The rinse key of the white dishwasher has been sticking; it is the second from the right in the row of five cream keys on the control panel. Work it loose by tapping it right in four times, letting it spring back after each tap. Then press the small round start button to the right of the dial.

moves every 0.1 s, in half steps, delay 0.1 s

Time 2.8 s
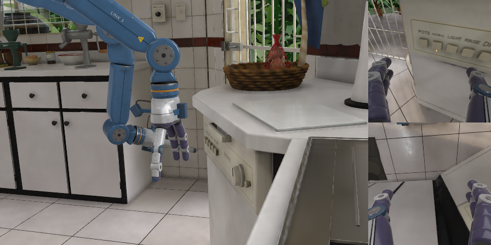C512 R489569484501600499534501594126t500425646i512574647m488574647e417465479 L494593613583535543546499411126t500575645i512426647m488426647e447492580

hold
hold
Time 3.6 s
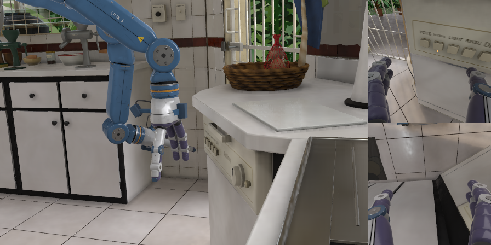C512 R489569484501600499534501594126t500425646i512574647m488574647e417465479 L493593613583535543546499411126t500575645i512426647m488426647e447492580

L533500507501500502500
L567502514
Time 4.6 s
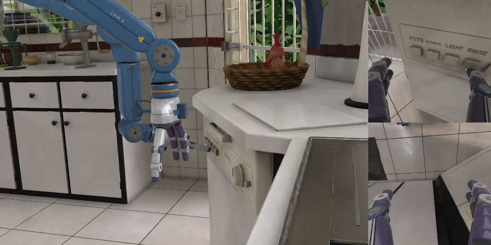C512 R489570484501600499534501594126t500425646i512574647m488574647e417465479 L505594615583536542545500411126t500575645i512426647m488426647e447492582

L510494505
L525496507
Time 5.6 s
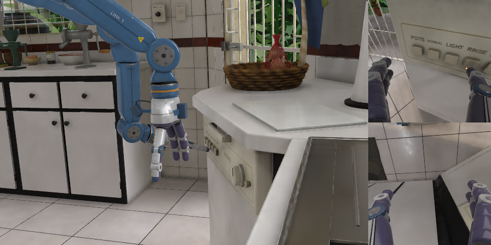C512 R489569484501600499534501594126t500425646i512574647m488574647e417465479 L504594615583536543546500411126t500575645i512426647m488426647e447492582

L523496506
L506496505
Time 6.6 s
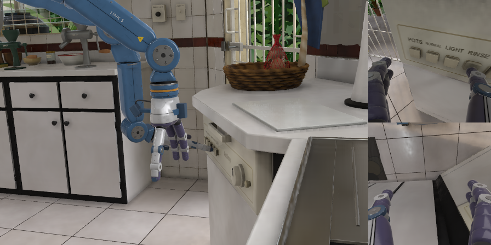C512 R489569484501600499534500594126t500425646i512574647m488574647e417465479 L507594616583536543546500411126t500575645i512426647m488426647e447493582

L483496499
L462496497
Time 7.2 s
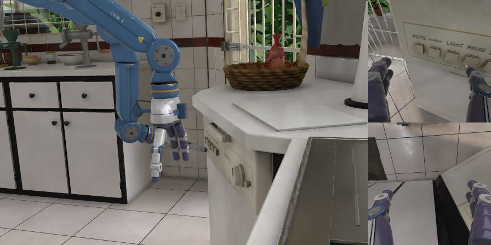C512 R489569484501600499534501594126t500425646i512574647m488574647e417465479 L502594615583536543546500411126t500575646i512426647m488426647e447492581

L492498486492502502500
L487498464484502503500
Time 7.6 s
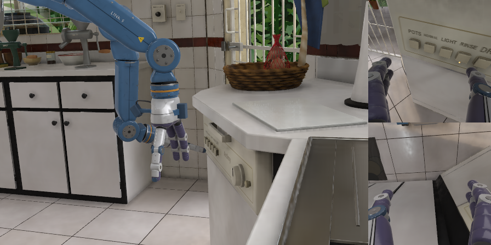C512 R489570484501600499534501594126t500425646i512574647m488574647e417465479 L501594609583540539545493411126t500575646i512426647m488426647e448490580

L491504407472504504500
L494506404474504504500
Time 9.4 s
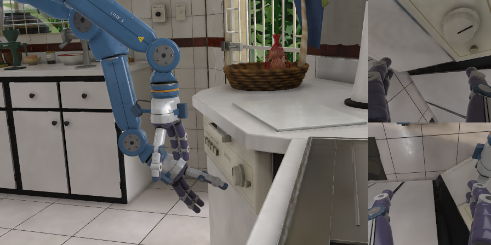C512 R489569484501600499534500594126t500425646i512574647m488574647e417465479 L511603518578562489540438432126t500575646i512426647m488426647e439489542

hold
hold
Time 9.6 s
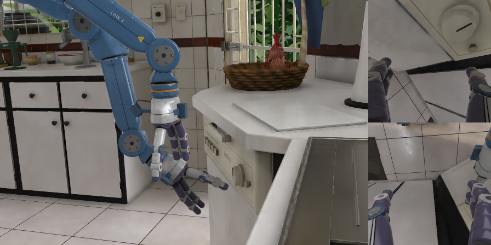C512 R489569484501600499534501594126t500425646i512574647m488574647e417465479 L511603518578562489540437433126t500575646i512426647m488426647e439490542

hold
hold
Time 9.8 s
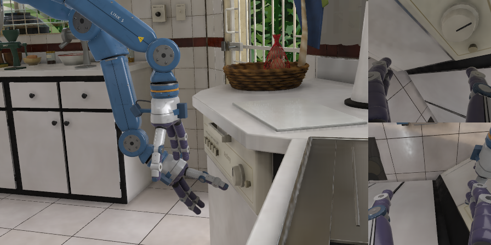C512 R489569484501600499534501594126t500425646i512574647m488574647e417465479 L511603518578562488539437433126t500575646i512426647m488426647e439490542

L497496505
hold
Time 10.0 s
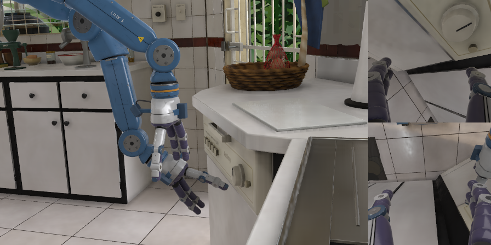C512 R489569484501600499534501594126t500425646i512574647m488574647e417465479 L511603518578562488539437433126t500575646i512426647m488426647e439490542

hold
hold
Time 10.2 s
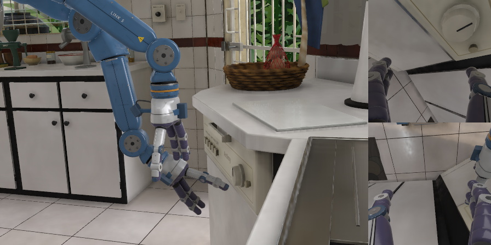C512 R489569484501600499534501594126t500425646i512574647m488574647e417465479 L512603518578562488540437433126t500575646i512426647m488426647e439490542

L519492509
L541490513
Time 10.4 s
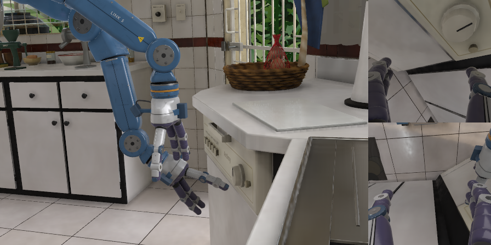C512 R489569484501600499534501594126t500425646i512574647m488574647e417465479 L512603518578562488539437433126t500575646i512426647m488426647e439490542

L549492517500498500500
L543490519
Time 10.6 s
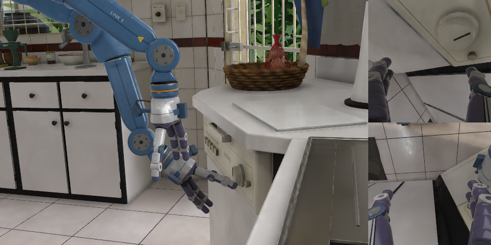C512 R489569484501600499534500594126t500425646i512574647m488574647e417465479 L518603519578562489540437433126t500575646i512426647m488426647e439492544

L522488517
L497486511
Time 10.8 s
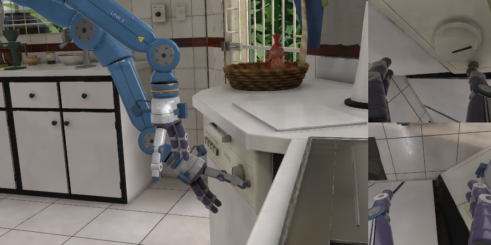C512 R489569484501600499534500594126t500425646i512574647m488574647e417465479 L523603520578562488539437433126t500575645i512426647m488426647e438495546

L479488506
L451492504
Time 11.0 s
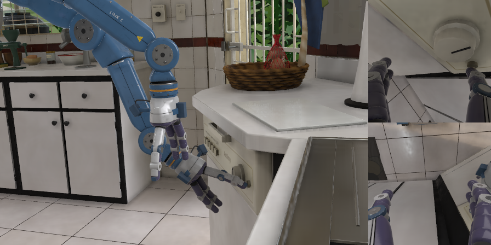C512 R489569484501600499534500594126t500425646i512574647m488574647e417465479 L523603519578561488539437433126t500574646i512426647m488426647e438496547

L419494509501498502500
L401494517
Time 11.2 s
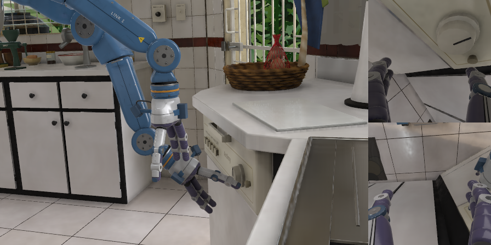C512 R489570484500600499534501594126t500425646i512574647m488574647e417465479 L517603519578562488539437433126t500575646i512426647m488426647e439493545

L402496521
L421498523
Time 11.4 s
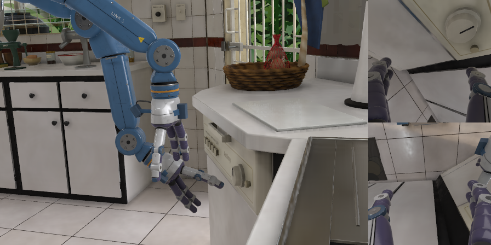C512 R489570484500600499534501594126t500425646i512574647m488574647e417465479 L506602521578562488540437433126t500575646i512426647m488426647e440488542

L455500516
L485500506
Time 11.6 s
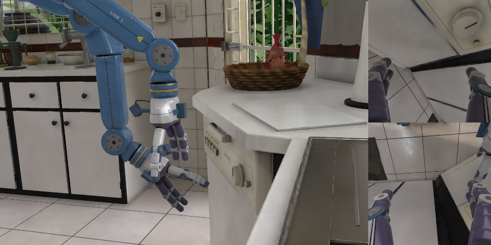C512 R489569484501600499534501594126t500425646i512574647m488574647e417465479 L499602523578562488540437433126t500575646i512426647m488426647e440486540

hold
L496496501
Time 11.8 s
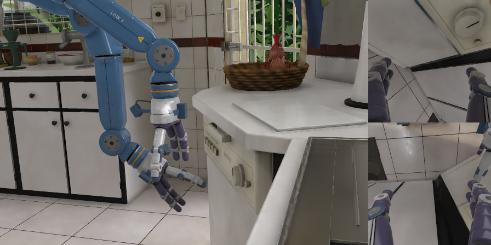C512 R489570484501600499534501594126t500425646i512574647m488574647e417465479 L499603523578562488540437433126t500575646i512426647m488426647e440486540

L494494502498500499500
hold
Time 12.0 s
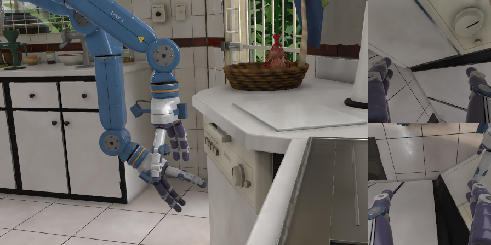C512 R489569484501600499534501594126t500425646i512574647m488574647e417465479 L499603523578562488540437433126t500575646i512426647m488426647e440486540

R461506503 L497498503500500500500
hold
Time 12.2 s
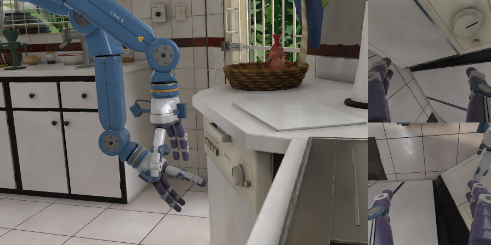C512 R489569484501600499534501594126t500425646i512574647m488574647e417465479 L498602523578561488539437434126t500575646i512426647m488426647e440486540

hold
hold
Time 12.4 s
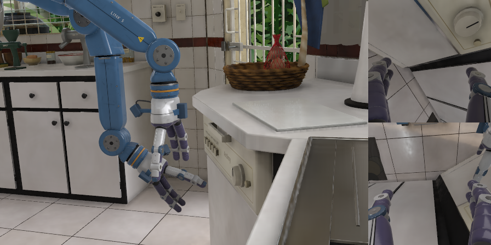C512 R489570484501600499534501594126t500425646i512574647m488574647e417465479 L499603523578562488540437433126t500575646i512426647m488426647e440486540

hold
hold
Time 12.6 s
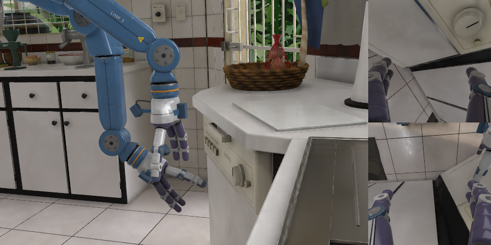C512 R489569484501600499534501594126t500425646i512574647m488574647e417465479 L499603523578562488540437433126t500575646i512426647m488426647e440486540

hold
hold
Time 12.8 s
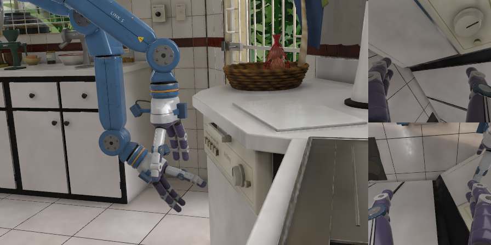C512 R489569484501600499534501594126t500425646i512574647m488574647e417465479 L499603523578562488540437433126t500575646i512426647m488426647e440486540

hold
hold
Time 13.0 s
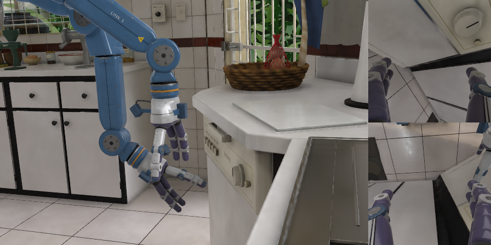C512 R489570484501600499534501594126t500425646i512574647m488574647e417465479 L499603523578562488540437433126t500575646i512426647m488426647e440486540

hold
hold
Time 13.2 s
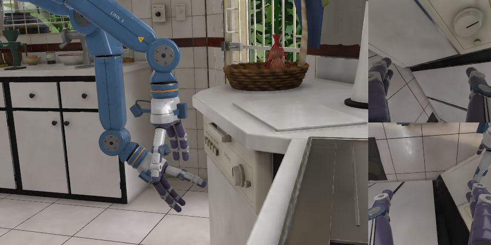C512 R489569484501600499534501594126t500425646i512574647m488574647e417465479 L499603523578562488540437433126t500575646i512426647m488426647e440486540

done
